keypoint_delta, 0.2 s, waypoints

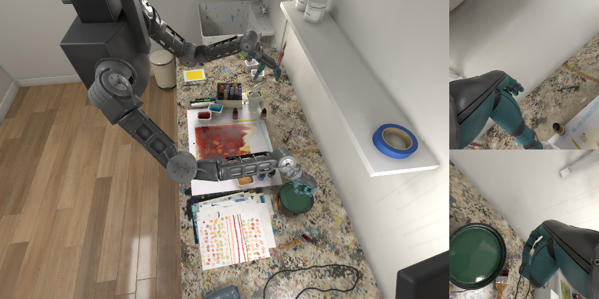R 313 905 387, 1 92 -39, 100 0 4, 0, tips 17 44 103, 21 54 105, 6 45 63, -10 43 55. L 217 824 1007, 1 100 -1, -100 1 6, 96, tips 15 12 123, 21 -106 124, 4 -106 125, -13 -107 122. Base. Camera 1125, 0 83 56, 100 0 0

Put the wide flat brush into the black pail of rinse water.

R502543499501500499501500499t500499503i499499503m500499511r500497511 L500500500499500500499501500 B500500500
